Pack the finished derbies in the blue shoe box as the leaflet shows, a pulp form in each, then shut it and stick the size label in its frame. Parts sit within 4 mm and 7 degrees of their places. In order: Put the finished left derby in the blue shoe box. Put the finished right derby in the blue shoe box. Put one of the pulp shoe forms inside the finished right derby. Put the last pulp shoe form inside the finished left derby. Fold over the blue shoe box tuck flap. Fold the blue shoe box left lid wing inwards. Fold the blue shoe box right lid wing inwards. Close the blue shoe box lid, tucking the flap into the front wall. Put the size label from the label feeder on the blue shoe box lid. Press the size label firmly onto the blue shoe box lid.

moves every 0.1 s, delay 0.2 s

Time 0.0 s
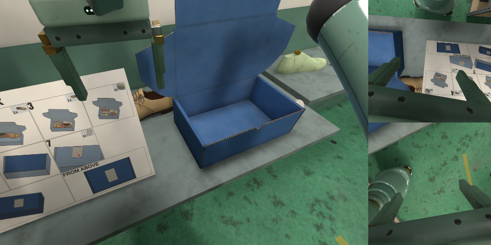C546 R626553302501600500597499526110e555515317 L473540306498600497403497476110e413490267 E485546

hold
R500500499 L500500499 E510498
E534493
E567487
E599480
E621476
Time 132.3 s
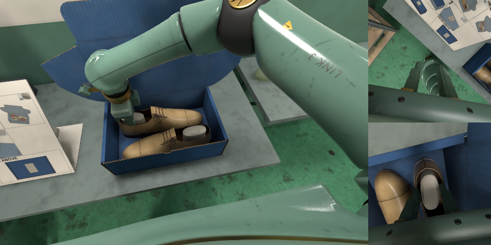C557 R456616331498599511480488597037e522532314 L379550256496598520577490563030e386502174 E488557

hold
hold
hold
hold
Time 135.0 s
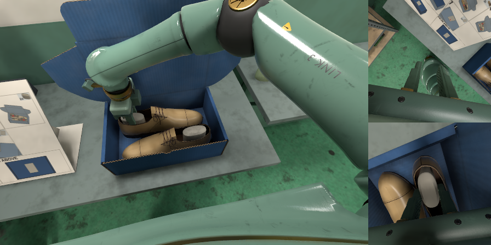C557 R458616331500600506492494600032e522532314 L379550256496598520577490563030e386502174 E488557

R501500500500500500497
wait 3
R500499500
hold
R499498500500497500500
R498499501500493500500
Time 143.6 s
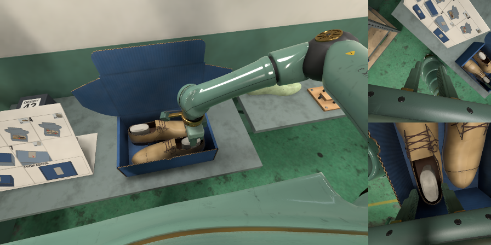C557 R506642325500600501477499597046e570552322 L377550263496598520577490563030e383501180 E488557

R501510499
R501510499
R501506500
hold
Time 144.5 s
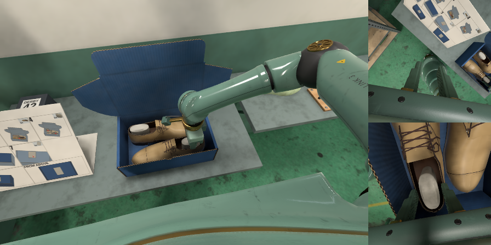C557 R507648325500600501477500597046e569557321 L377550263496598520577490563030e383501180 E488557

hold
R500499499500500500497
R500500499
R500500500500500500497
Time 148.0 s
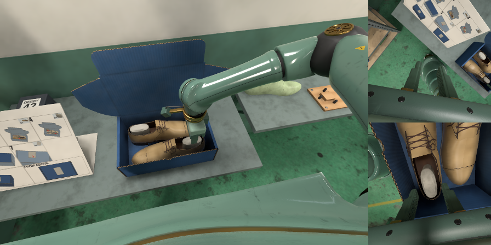C557 R507635326498600501479499598048e572548322 L377550263496598520577490563030e383501180 E488557

R495455508498500507497
R495455509498500507500
R496455509498501506497
R496454509499501506500
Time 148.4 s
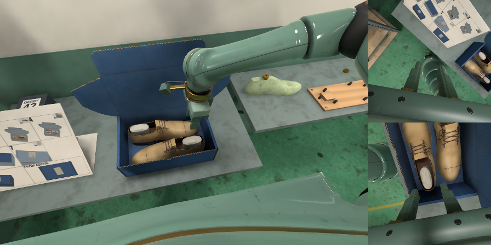C557 R505615329490599499479499598043e579538322 L377550263496598520577490563030e383501180 E488557

R496455509499500506497
R496454509498500506500
R496455509498500507500
R495455510499500507500
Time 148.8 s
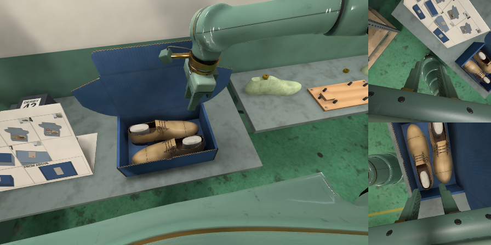C557 R504596332481598498480498598037e584529320 L377550263496598520577490563030e383501180 E488557

R494456511499500506497
R493459517498500507500e498484498
R491463523498500508497
R489469529499500508500
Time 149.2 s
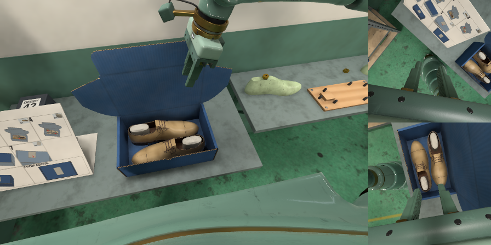C557 R501577337472596496480498598034e586522318 L377550263496598520577490563030e382501180 E488557

R488476533499500507500
R489485534499500505500
R491493531
R493498524500501501500
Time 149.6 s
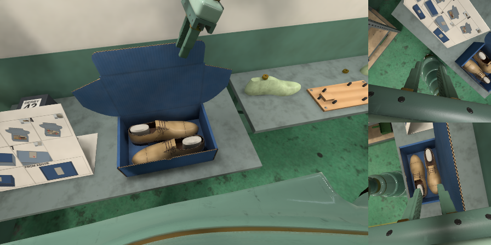C557 R497565349461592493480499598031e582520319 L377551263496598520577490563030e382501181 E488557

R494501517
R497501509
hold
hold
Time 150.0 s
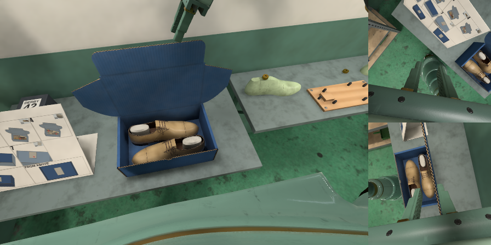C557 R494563359459591492480499598031e575521321 L377551263496598520577490563030e382501180 E488557

hold
R497508499500500500496
R493516499
R491519499500499500496
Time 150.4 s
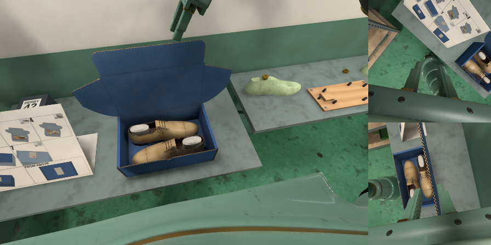C557 R493563360459591493480499598031e574521321 L377551263496598520577490563030e382501181 E488557

R492518499
R493518499501500501496
R493517499
R496511499500500500496
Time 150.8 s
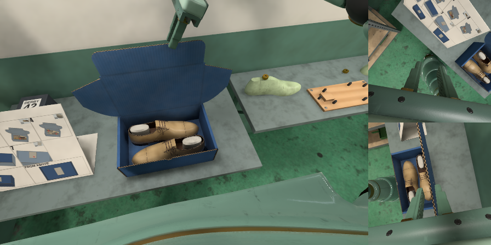C557 R490570360459591492479499598022e572525322 L377551263496598520577490563030e382501180 E488557

hold
hold
R500500500500500500496
hold
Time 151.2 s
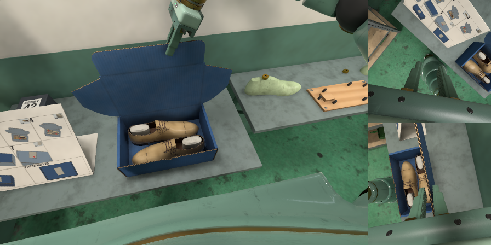C557 R488575359459591493479499598014e571528323 L377551263496598520577490563030e382501180 E488557

R500500500500500500497
hold
R500499499500500500497
hold
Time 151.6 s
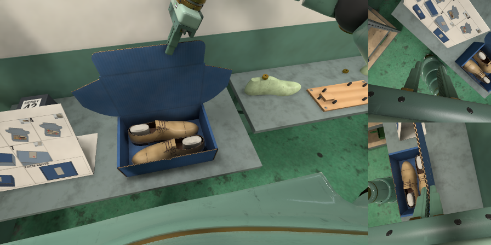C557 R488575360459591493479499598004e571528323 L377551263496598520577490563030e382501181 E488557

hold
hold
R501500497506500501500
R502500494512500502506
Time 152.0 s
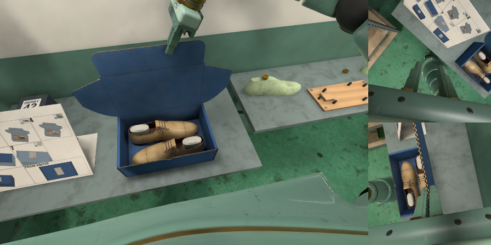C557 R488575359459591493480498598003e571528323 L377551263496598520577490563030e382501180 E488557

R502500492515500503500e522496495
R502501492515500503500
R502501493515500503500
R502502494515500503500
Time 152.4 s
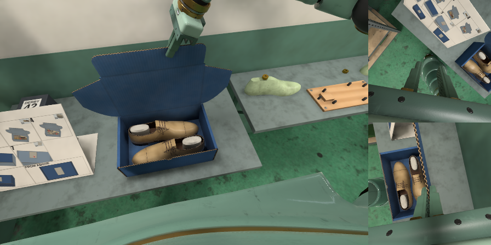C557 R489575358456590505480485597003e577528322 L377551263496598520577490563030e382501181 E488557

R502503494515500503506
R502504494516500503500
R502505494516499503506
R502505495515499503500
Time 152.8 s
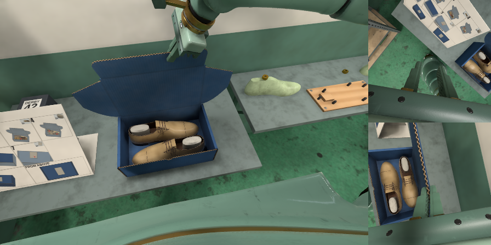C557 R489576354452584526482462591005e584528320 L377551263496598520577490563030e382502181 E488557

R502507496515500503506
R501508496516500503500
R501509496516500503506
R501509497515500503500
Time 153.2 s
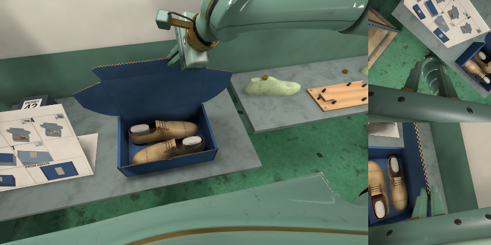C557 R490576351449574543484443580006e589531318 L377551263496598520577490563030e382502181 E488557

R501510497514500503500e504517499
R501510498514500502500
R501508499509500501500
R500504501503500500506
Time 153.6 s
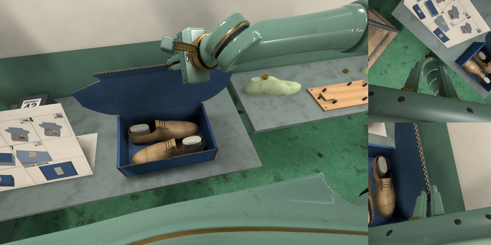C557 R490576349445561557486426566005e592535317 L377550263496598520577490563030e382500181 E488557

hold
hold
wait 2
R501506500507501501500
R501509497514501502500
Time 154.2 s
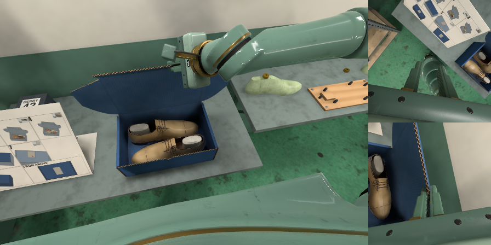C557 R490576348445558560487423562005e592537317 L377549263496598520577490563030e383501181 E488557

R502510496517500503500
R501510497517500503500
R501510497516500503500
R501510497516501503500
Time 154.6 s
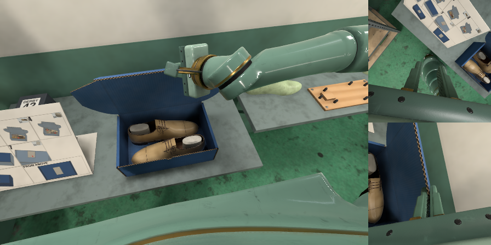C557 R491578347444549567489415552004e593544316 L377549263496598520577490563030e383501181 E488557

R501510497516501503506
R501510497517501503500
R501510498517500503500e498520492
R501510499517500503500
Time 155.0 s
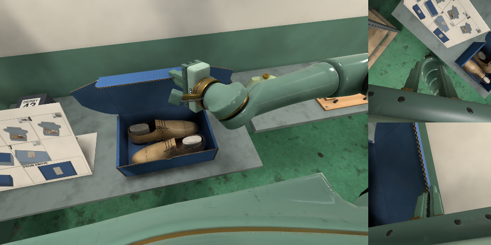C557 R491581344441527577494404529004e593555313 L377549263496598520577490563030e383501180 E488557

R501510499516500503500
R502511499516501503500
R501510499517501504500
R501510500517501504500
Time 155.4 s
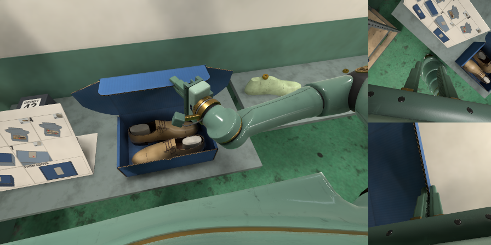C557 R491585343440505580498400505004e592565310 L377550263496598520577490563030e382501181 E488557

R501510500516500503500e491514497
R501509501515500503500
R501506501510500502500
hold
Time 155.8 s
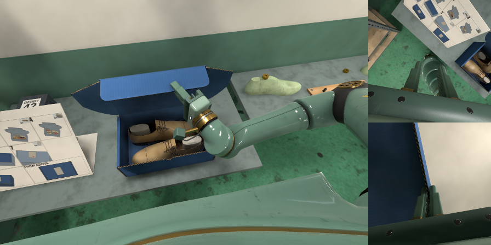C557 R492588342441483579504402481004e590572308 L377550263496598520577490563030e382501181 E488557

hold
R501501500
hold
R501502502502501500500
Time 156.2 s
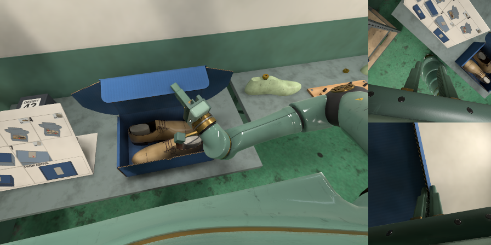C557 R492589342441475577505404473003e588573308 L377550263496598520577490563030e383501181 E488557

R500502503505501501500
R500503503506500501500
R500502503506500501500
hold
R501501501
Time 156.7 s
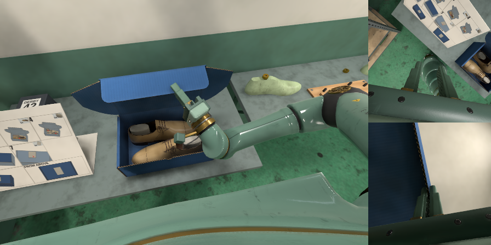C557 R491590342441471576506405468004e587575307 L377550263496598520577490563030e383501181 E488557

hold
hold
R501500500501500501540
R501500500501500501540
R501500500500500500536
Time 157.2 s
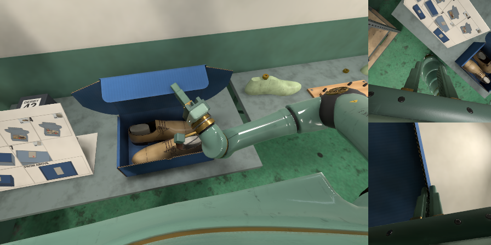C557 R491590343441469575506406466003e587575307 L377550263496598520577490563030e383501181 E488557

hold
hold
hold
hold
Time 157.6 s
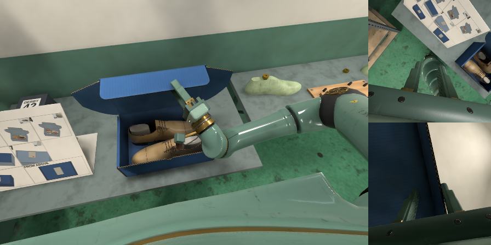C557 R492590343442468575507406465045e587575307 L377550263496598520577490563030e383501180 E488557

hold
R500500500500500500540
R500500500500500500540
R500500500500500500540
R500500499500500500522
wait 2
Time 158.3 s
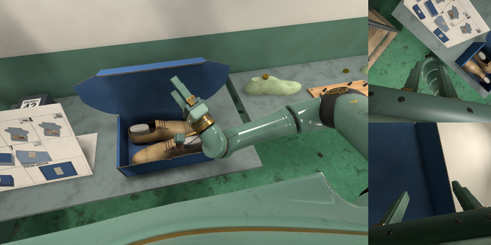C557 R492590343442468575506406465096e587575307 L377550263496598520577490563030e383501180 E488557

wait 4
R502497499497501500496
R503494499492501499500
R504491498487501497496
R505489496484501497500e513484503
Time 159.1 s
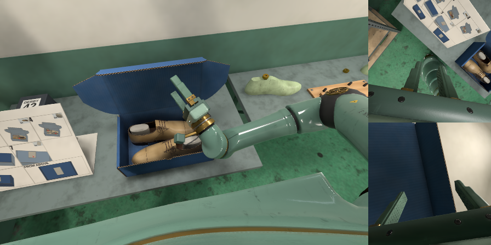C557 R492590342442470575506406467092e587575307 L377550263496598520577490563030e383501180 E488557

R505488494483501497496
R505488494482501497500
R504488496482501497496
R504488498482501496500
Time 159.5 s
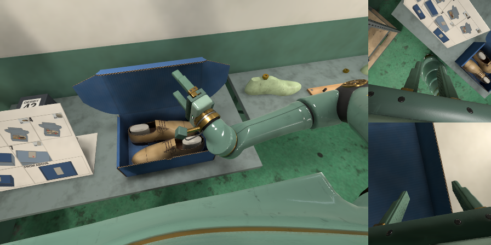C557 R493586341442489581502401488084e592570308 L377550263496598520577490563030e382501180 E488557

R503488501483501496496e505479507
R502488504483501496500
R501488506482501496496
R501487506482500496500
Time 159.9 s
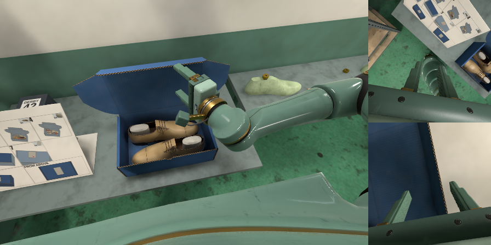C557 R495581341443513581497401514076e595563309 L377550263496598520577490563030e382501181 E488557

R502487505482500496496
R502488504482501496500
R502488505482501496496
R501488505482501496500
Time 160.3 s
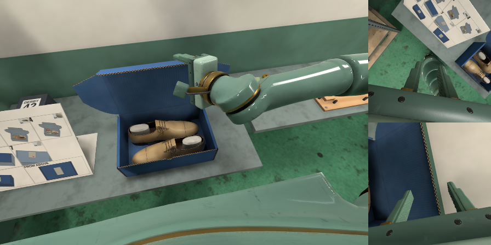C557 R496576344445537575491408539068e596552312 L377550263496598520577490563030e383501180 E488557

R502488505482501496496
R502490505482501496500
R501493507482501496496
R500497509482501495500e492478504
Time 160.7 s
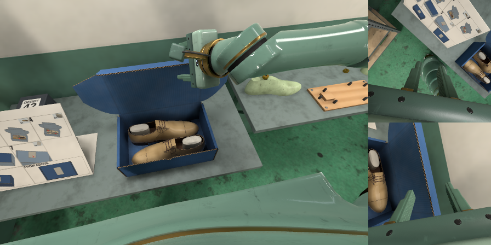C557 R496572346449558564487422561060e596540314 L377550263496598520577490563030e383501180 E488557

R499499510482500495500
R499500510482500495500
R499500510482500496500
R500499511482501496500
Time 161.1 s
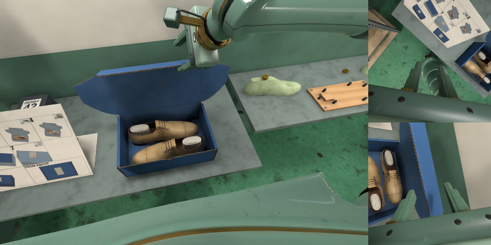C557 R496571350454576547484441579056e593532316 L377551263496598520577490563030e382501181 E488557

R500498511482501496503
R499499510482500495500
R498501512483500495496
R498506514483501496500
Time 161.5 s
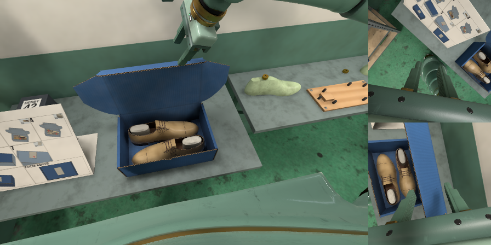C557 R496571355459588525482465592059e587528319 L377551263496598520577490563030e382501181 E488557

R498515516484501497500
R497523517486500497500
R498528513491500498500
R498528506
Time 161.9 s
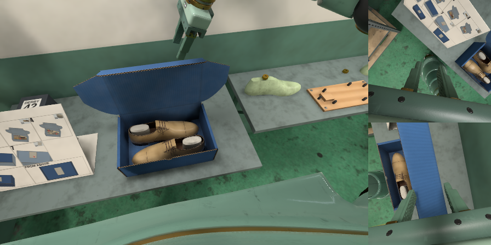C557 R495575361465594502480491598055e576528322 L377551263496598520577490563030e382501181 E488557

R500523501501500500503
R500517500
R500510501501500500496
hold
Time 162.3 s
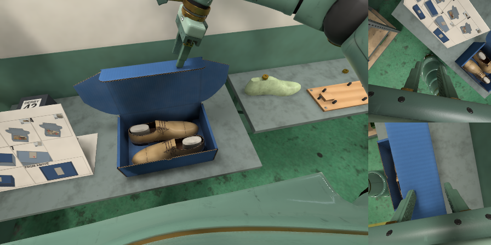C557 R494585364466594494480499598059e571534323 L377551263496598520577490563030e382501181 E488557

hold
hold
hold
hold
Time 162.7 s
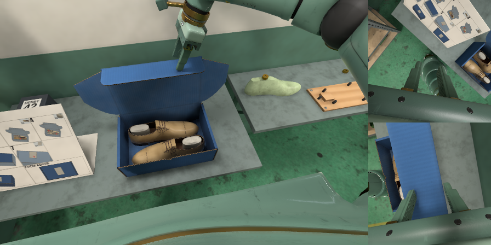C557 R494588364467594494480499598055e570536324 L377551263496598520577490563030e382501181 E488557

R500502502501501500505
R500503504
R500507503
R501511501501500500496
R501514499
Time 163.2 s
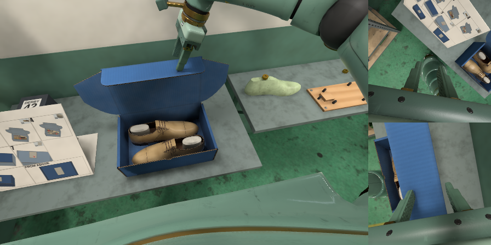C557 R494588365467594494480499598060e570536324 L377551263496598520577490563030e382501181 E488557

R501515498501500500496
R501515497
R502515496501500500496
R502513497
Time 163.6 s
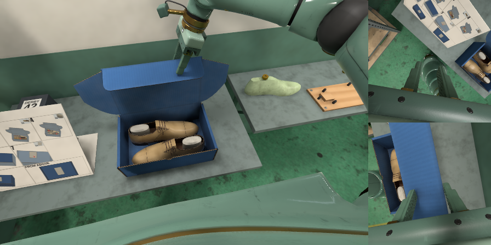C557 R494593364466594494480499598052e570538324 L377551263496598520577490563030e382501181 E488557

R502513496500500499496
R502510494
R503507492501500500496
R503505490e510498499
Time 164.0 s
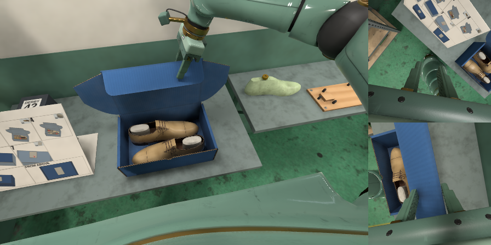C557 R495596363466594494480499598045e572540323 L377551263496598520577490563030e382501181 E488557

R503504490
R502503493
hold
hold
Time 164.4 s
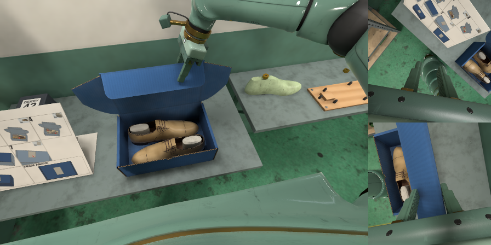C557 R495595358466594494480499598043e575539323 L377550263496598520577490563030e383501181 E488557

hold
R501501500500500499511
R501499501500500499519
R501495501501500500500
R500491500
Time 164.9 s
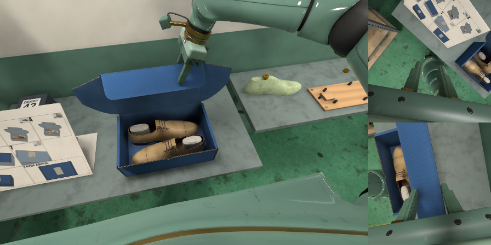C557 R496595358466594494480499598055e575538323 L377550263496598520577490563030e383501181 E488557

R501486500
R500483500
R500480500
R500477499500500500496
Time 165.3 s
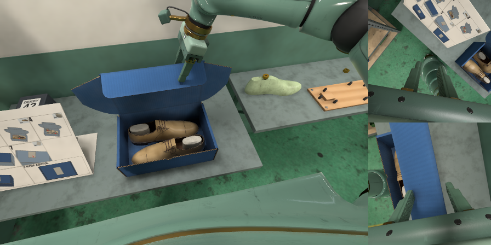C557 R495592358466594494480499598062e576536322 L377550263496598520577490563030e383501180 E488557

R502475500
R504476500
R503484501
hold
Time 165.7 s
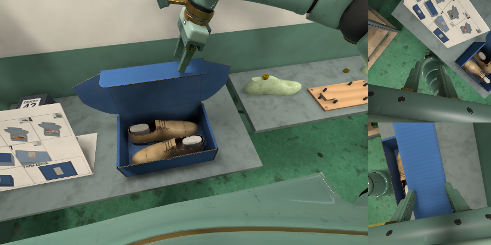C557 R496582358466594494480499598058e576531322 L377550263496598520577490563030e383501180 E488557

hold
R500500499500500500503
hold
R500499499500500500496
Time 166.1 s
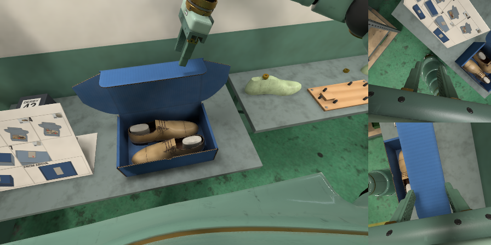C557 R497578358466594495480499598058e576529322 L377550263496598520577490563030e383501180 E488557

R500499500
R500500500
hold
hold
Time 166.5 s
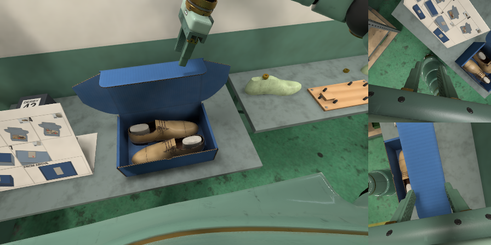C557 R496578358466594495480499598057e576529322 L377550263496598520577490563030e383501180 E488557

L500500501501499499500
R501500500500500500503 L498502505502497496500
L496505510503494492500e489513505
R500500500500500500496 L494508515504491488500e482522508
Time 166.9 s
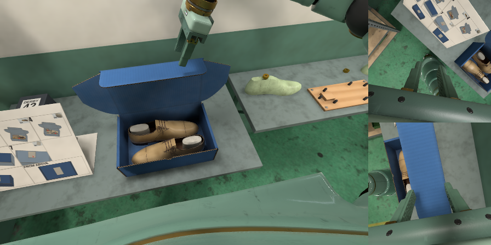C557 R496578358466594495480499598057e576529322 L377550263497598520576489564030e382501180 E488557

L493511521505488484500e478528512
L492515527505486480500e477532518
L494519533504485478500e475537525
L496522540501484476500e475540532
